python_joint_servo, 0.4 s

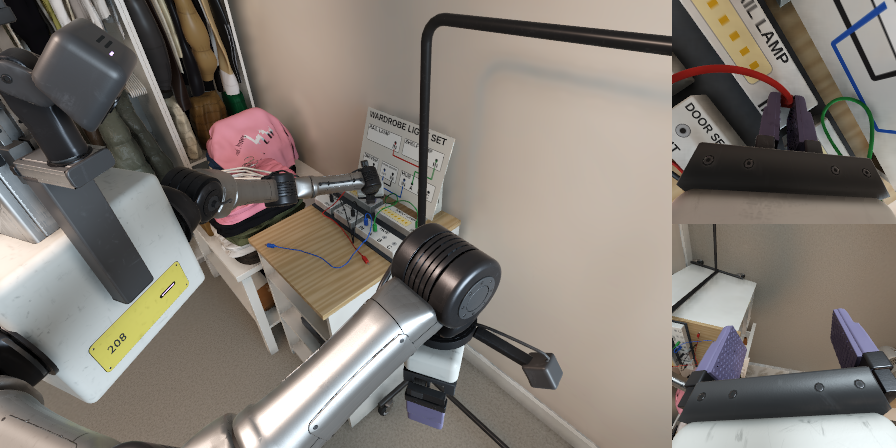R joints 97 4 -71 61 -94 110 -122, 603 13 496, 0 0 -100, 0 -100 0, 94. L joints -12 55 26 50 23 -63 74, 184 892 71, -19 54 -82, 95 33 0, 12. Torso joints 530. Base. Camera 639 -239 937, -38 68 -63, 91 40 -12
right.servo_j([1.685, 0.066, -1.245, 1.062, -1.633, 1.917, -2.138])
right.gripper.move(0.094)
left.servo_j([-0.214, 0.967, 0.451, 0.879, 0.393, -1.103, 1.288])
left.gripper.move(0.012)
torso.move(0.530)
base.move(0.000, 0.000, 0.000)

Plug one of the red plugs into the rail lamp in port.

right.servo_j([1.686, 0.066, -1.245, 1.061, -1.633, 1.918, -2.138])
left.servo_j([-0.190, 0.958, 0.435, 0.847, 0.386, -1.074, 1.284])
left.gripper.move(0.000)
